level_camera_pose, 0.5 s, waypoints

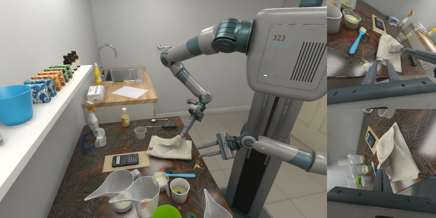R 121 593 826, -54 62 -57, 46 78 42, 2. L 202 639 713, -75 57 32, -13 -61 78, 32. Camera 1508, 0 46 89, 100 0 0
R530648457446562443546578542002 L550660428425557532487439578032

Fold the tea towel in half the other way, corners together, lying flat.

R530648457445562443545579542000 L548664431419555521505471596048
